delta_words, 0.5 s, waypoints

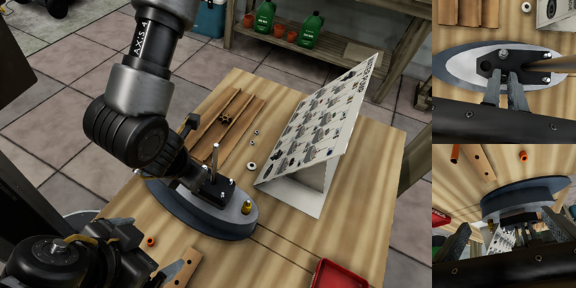R -88 476 160, 35 81 47, -80 0 60, 110. L -20 520 327, 28 90 33, 76 0 -65, 12. Base. Camera 1468, 4 77 63, 100 -5 0

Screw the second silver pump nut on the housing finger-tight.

R right 0 L right 1 away 1 cw 23 close 12 B500500500
